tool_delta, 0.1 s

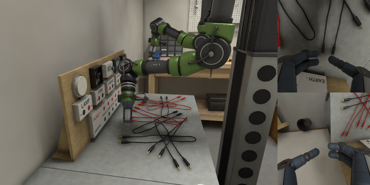R 89 198 1341, -20 98 4, -19 0 -98, 19, tips 0 -19 129, 12 18 131, -12 18 131. L -55 385 702, -6 100 -4, 4 -3 -100, 20, tips 0 19 129, 12 -18 130, -12 -18 130. Base. Camera 1252, -1 33 95, 100 2 0

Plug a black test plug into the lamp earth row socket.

R500500500500500500501t500500500i500500500m500500500 L500499515500500500499t500500500i500500500m500500500 B500500500
